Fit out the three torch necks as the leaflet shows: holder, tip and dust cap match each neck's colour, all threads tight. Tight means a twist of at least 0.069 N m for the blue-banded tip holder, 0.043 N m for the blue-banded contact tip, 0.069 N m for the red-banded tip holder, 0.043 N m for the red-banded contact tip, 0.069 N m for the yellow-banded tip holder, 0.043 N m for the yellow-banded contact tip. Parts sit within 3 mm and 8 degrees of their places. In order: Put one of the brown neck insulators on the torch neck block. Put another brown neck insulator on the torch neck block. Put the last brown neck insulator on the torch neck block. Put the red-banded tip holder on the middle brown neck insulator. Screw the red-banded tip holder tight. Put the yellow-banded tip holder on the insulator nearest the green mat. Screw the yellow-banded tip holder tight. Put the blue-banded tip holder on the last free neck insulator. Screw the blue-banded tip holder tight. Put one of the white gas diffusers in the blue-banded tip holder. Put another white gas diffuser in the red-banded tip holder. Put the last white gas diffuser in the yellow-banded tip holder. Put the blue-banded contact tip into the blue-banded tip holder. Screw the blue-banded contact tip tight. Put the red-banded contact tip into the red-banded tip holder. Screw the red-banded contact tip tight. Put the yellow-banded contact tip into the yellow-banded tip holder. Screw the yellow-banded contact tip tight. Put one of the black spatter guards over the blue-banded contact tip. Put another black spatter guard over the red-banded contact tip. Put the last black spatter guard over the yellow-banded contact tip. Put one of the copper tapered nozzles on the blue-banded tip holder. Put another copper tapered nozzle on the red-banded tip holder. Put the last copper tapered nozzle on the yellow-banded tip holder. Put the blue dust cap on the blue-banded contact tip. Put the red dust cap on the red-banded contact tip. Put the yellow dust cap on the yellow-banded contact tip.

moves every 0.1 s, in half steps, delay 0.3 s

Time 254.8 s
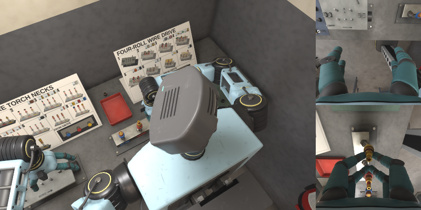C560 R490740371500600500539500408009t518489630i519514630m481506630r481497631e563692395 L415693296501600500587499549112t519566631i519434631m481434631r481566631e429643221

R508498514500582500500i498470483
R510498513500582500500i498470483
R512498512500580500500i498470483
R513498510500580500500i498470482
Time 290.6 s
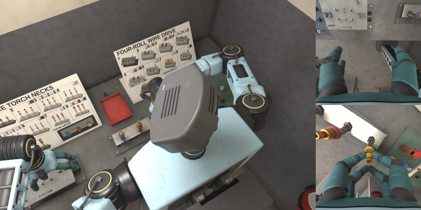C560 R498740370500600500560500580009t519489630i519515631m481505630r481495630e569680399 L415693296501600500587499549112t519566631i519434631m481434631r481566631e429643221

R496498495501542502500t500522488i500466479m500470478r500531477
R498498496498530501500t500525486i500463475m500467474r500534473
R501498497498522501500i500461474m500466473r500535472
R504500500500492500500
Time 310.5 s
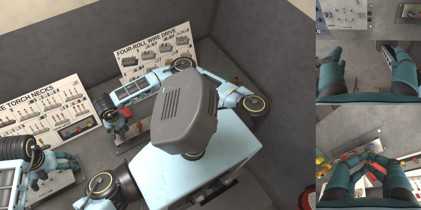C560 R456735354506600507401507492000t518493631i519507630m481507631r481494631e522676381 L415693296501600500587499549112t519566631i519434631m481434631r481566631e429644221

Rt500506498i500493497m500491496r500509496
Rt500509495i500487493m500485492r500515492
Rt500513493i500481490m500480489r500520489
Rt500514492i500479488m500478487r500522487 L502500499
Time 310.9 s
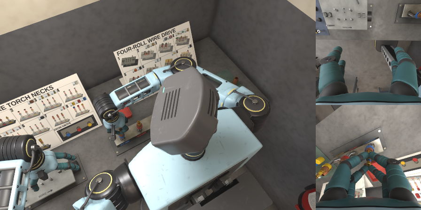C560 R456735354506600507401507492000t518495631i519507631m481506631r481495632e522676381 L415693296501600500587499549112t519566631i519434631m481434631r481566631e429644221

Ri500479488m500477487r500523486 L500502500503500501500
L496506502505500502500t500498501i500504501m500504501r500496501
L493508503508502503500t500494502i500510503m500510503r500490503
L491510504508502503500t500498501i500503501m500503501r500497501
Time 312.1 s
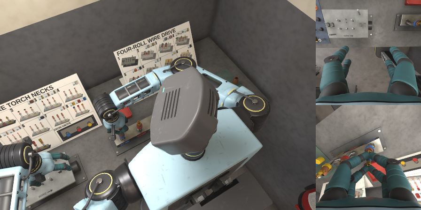C560 R456735354506600507401507492000t518496630i519506630m481504631r481495631e522676381 L409699299496599515588496546091t519556633i519448634m481448634r481552634e433645219

L473526514523504507500t500495500i500507500m500507500r500493500
L474528516523504507500t500501499i500496498m500496498r500504498
L475530518524502509500t500494501i500508501m500508501r500492501
L477532517526502508500t500500499i500498498m500498498r500503498
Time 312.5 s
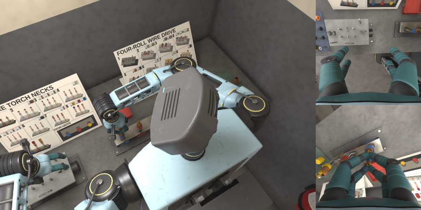C560 R456735354506600507401507492000t518496630i519506630m481504631r481495631e522676381 L405702302494597525590495544094t519556632i519446633m481446633r481554633e435647217

L479532518526504510500t500493501i500510501m500510501r500490501
L482532519526504510500t500501499i500498499m500498499r500502499
L487532519526504510500t500496500i500507500m500507500r500494500
L488532518526504510500t500488500i500519499m500519499r500482499
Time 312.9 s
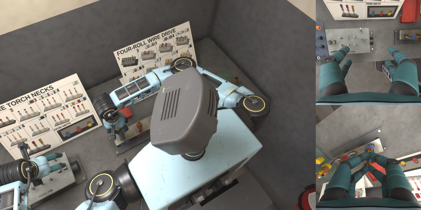C560 R456735354506600507401507492000t518496630i519506630m481504631r481495631e522676381 L400707305490592538591493542086t519552632i519450632m481450632r481550632e437648215

L491532519526504510500t500499499i500498499m500498499r500502499
L495532519526504510500t500492500i500511499m500511499r500489499
L500534520526504508500t500503499i500492499m500492499r500507499
L504534518526504508500t500499500i500497499m500497499r500502499
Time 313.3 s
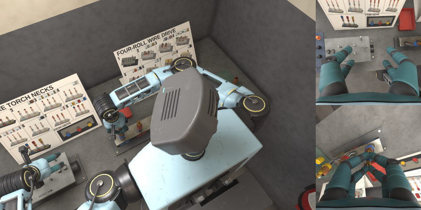C560 R456735354506600507401507492000t518496630i519506630m481504631r481495631e522676381 L397713309487585551592491538066t519544632i519462632m481462632r481539632e439650214

L508534518526504508500
L511534519526504508500t500498500i500500499m500500499r500500499e500522496
L516532521526504508500i500501500m500501500r500499500e498522496
L518530521524504509500t500499500i500503500m500503500r500497500e497522497
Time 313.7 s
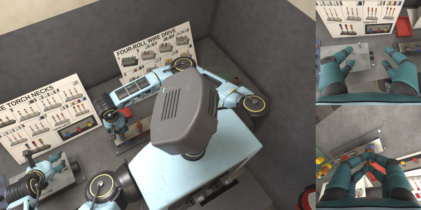C560 R456735354506600507401507492000t518496630i519506630m481504631r481495631e522676381 L397719313484575564593490534072t519545631i519456631m481456631r481544631e440652213

L521528519523504507500t500490499i500517499m500517499r500483499
L523526518521504508500t500498500i500503500m500503500r500497500
L525526517520502506500t500487499i500518498m500518498r500482498
L527526517520502506500t500499500i500496500m500496500r500504500
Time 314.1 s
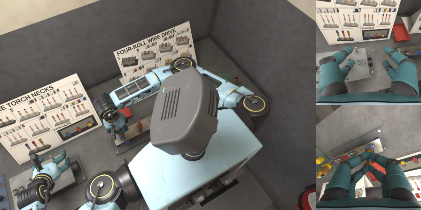C560 R456735354506600507401507492000t518496630i519506630m481504631r481495631e522676381 L399724317483565574595490531059t519539631i519464631m481464631r481536631e439656213

L529524516518502507500t500501500
L528522514518504505500t500503501i500493501m500493501r500507501
L527518512516504506500t500501500
L526516510515504504500t500499500i500501500m500501500r500499500
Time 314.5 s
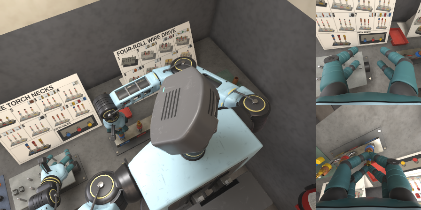C560 R456735354506600507401507492000t518496630i519506630m481504631r481495631e522676381 L403728319481557580595490529053t519536631i519466631m481466631r481534631e438658213

L525514511512502503500i500501500m500501500r500499500
L524512509510502502500t500498500i500503500m500503500r500497500e485508506
L520508506508502503500t500499500i500501500m500501500r500499500
L517506504505502502500
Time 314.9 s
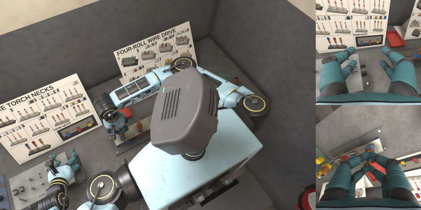C560 R456735354506600507401507492000t518496630i519506630m481504631r481495631e522676381 L406731321481549585596491526056t519537631i519464631m481464631r481536631e436659214

hold
hold
hold
hold
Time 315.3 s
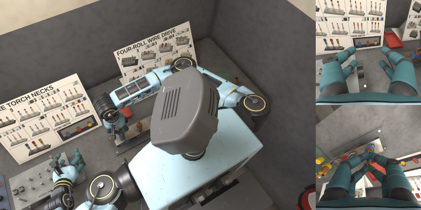C560 R456735354506600507401507492000t518496630i519506630m481504631r481495631e522676381 L409732322482546587596491525054t519536631i519465631m481465631r481535631e434660215

hold
hold
L504498500
hold
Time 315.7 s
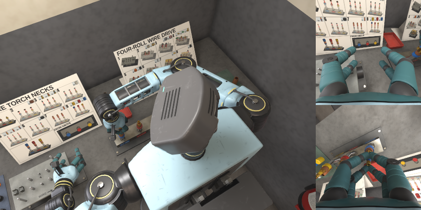C560 R456735354506600507401507492000t518496630i519506630m481504631r481495631e522676381 L409732322482546587596491525054t519536631i519465631m481465631r481535631e434660215

hold
L504498500
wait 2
L507500501503500501500
L512504501505500502500t500499500i500502500m500502500r500498500e488498507
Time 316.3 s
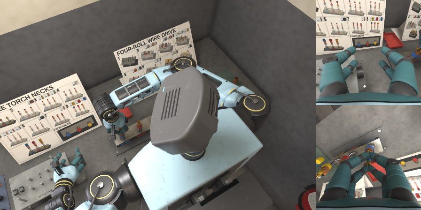C560 R456735354506600507401507492000t518496630i519506630m481504631r481495631e522676381 L409732322482545587596491525054t519536631i519465631m481465631r481535631e434660215

L517506504508500503500t500495499i500507499m500507499r500493499e481496511
L519510505508502503500t500499500i500501500m500501500r500499500e474496516
L523510507510502502500t500493499i500510499m500510499r500490499e469500520
L527512508511502504500t500499500i500501500m500501500r500499500e466502522
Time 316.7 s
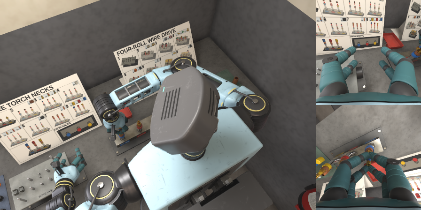C560 R456735354506600507401507492000t518496630i519506630m481504631r481495631e522676381 L410732322482544588596491525053t519535631i519465631m481465631r481535631e433660215

L532514508513502505500i500499500m500499500r500501500e459504527
L534516509516502506500t500500501i500498500m500498500r500502500e451506533
L539518509516502506500e442510543
L542520510518504505500t500500501e437516552
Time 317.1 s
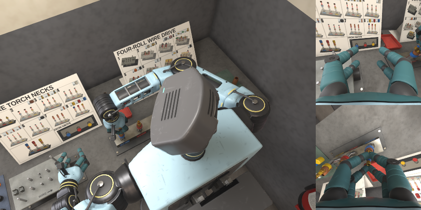C560 R456735354506600507401507492000t518496630i519506630m481504631r481495631e522676381 L414734323482538591597491523044t519531631i519471631m481471631r481529631e428660218

L545520508518504507500t500494499i500510499m500510499r500490499e434522559
L550520509520504506500t500497499i500503500m500503500r500497500e432530569
L554518509520504506500t500490498i500512498m500512498r500488498e434540577
L556520508520504506500t500500501i500499501m500499501r500501501e436548587
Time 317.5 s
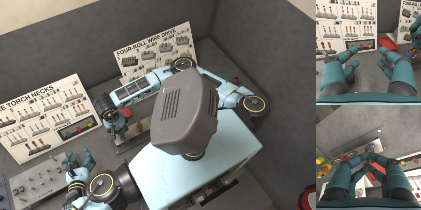C560 R456735354506600507401507492000t518496630i519506630m481504631r481495631e522676381 L419737325482530594597492521045t519531632i519470631m481470631r481530631e419662226

L559520509523504507500t500501501r500502501
L559518509523502507500i500495501m500495501
L560518508523502507500
L559516509523504507500e481576576
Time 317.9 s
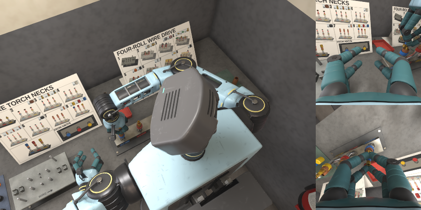C560 R456735354506600507401507492000t518496630i519506630m481504631r481495631e522676381 L427740326483518597598494518031t519524631i519477630m481477630r481523630e408669239

L559516511523504507500e493578564
L558514512523504507500e505578550
L556514513523504507500e512578543
L554514513523504507500e518574536
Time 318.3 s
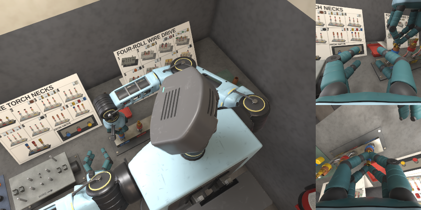C560 R456735354506600507401507492000t518496630i519506630m481504631r481495631e522676381 L436742328485505599599495516037t519527631i519473631m481473631r481526631e404681252

L550512515523504507500
L545510517523504507500
L540510517520504506500
L537508519518502505500
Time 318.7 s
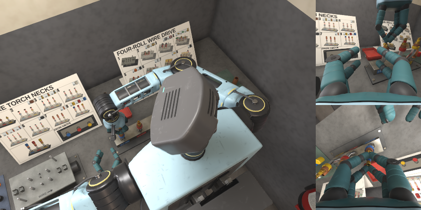C560 R456735354506600507401507492000t518496630i519506630m481504631r481495631e522676381 L444745330487491599599498513038t519527631i519473631m481473631r481527631e406693259

L532506519511502504500
L530504519
L526504519
L524502520
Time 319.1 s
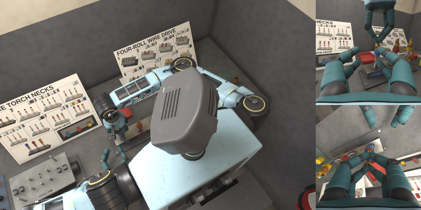C560 R456735354506600507401507492000t518496630i519506630m481504631r481495631e522676381 L451746334489478597599500511038t519527631i519473631m481473631r481527631e409701264

L521502517
L520502515
L519502513
L516502512
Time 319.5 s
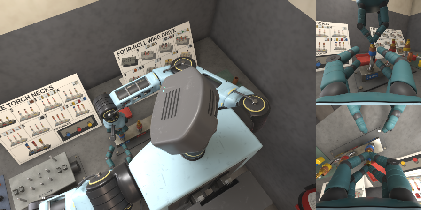C560 R456735354506600507401507492000t518496630i519506630m481504631r481495631e522676381 L455747337489478597599500511038t519527631i519473631m481473631r481527631e411704267

L514500511
L510500509
hold
hold
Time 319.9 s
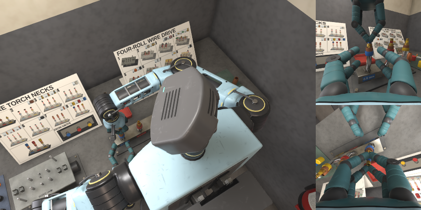C560 R456735354506600507401507492000t518496630i519506630m481504631r481495631e522676381 L457747339489478597599500511038t519527631i519473631m481473631r481527631e412706268

hold
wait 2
L503498501
L502498504
L501498508
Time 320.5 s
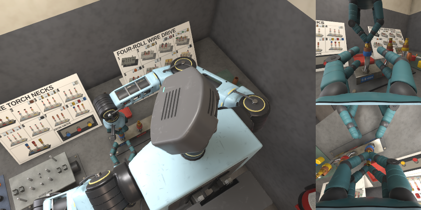C560 R456735354506600507401507492000t518496630i519506630m481504631r481495631e522676381 L458747340490478597599500511038t519527631i519473631m481473631r481527631e412706269

L500498511
L499498513
L499498513
L499498513
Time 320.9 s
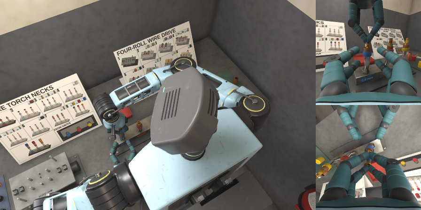C560 R456735354506600507401507492000t518496630i519506630m481504631r481495631e522676381 L458747341490478597599500511038t519527631i519473631m481473631r481527631e412706269

L499498513
L500498515
L500500515
L500500515
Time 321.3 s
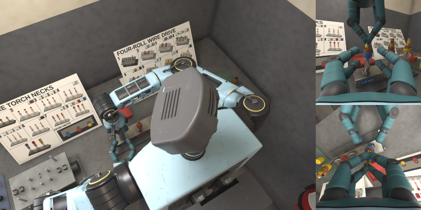C560 R456735354506600507401507492000t518496630i519506630m481504631r481495631e522676381 L457747343490478597599500511038t519527631i519473631m481473631r481527631e412706270

L502500514
L502498514
L501498513
L499498513
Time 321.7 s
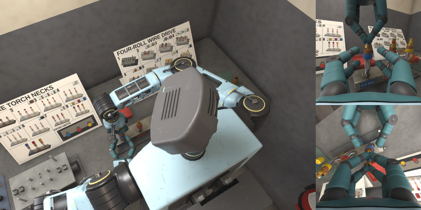C560 R456735354506600507401507492000t518496630i519506630m481504631r481495631e522676381 L457747346490478597599500511038t519527631i519473631m481473631r481527631e412707271

L499498513
L500498515
L500498515
L500498515e500500515
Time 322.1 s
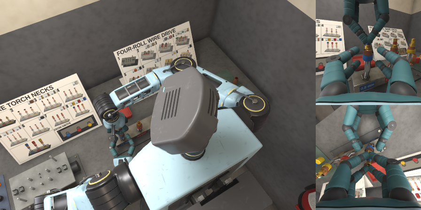C560 R456735354506600507401507492000t518496630i519506630m481504631r481495631e522676381 L456747348490478597599500511038t519527631i519473631m481473631r481527631e412707272

L501498513
L501498513
L502500510
L501500508
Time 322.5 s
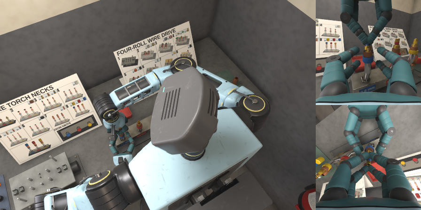C560 R456735354506600507401507492000t518496630i519506630m481504631r481495631e522676381 L456747350490478597599500511038t519527631i519473631m481473631r481527631e412707273

hold
hold
hold
hold
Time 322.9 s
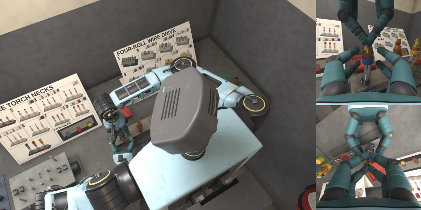C560 R456735354506600507401507492000t518496630i519506630m481504631r481495631e522676381 L456747352490478597599500511038t519527631i519473631m481473631r481527631e412707274

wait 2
L503498503
L502496505
L502496510
L500496511
L500496511
L501498508
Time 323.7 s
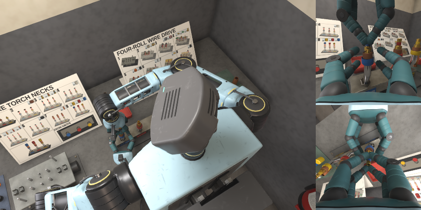C560 R456735354506600507401507492000t518496630i519506630m481504631r481495631e522676381 L456747353490478597599500511038t519527631i519473631m481473631r481527631e412707275

L502498505
L502498504
hold
L503498501
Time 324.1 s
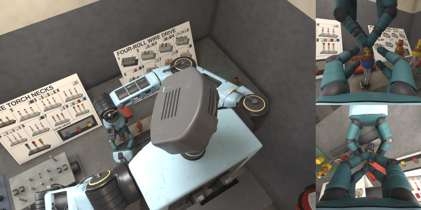C560 R456735354506600507401507492000t518496630i519506630m481504631r481495631e522676381 L456746355490478597599500511038t519527631i519473631m481473631r481527631e412707275

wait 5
Lt500494500i500505500m500505500r500495500
hold
Lt500494500i500505500m500505500r500495500
Lt500494500i500505500m500505500r500495500
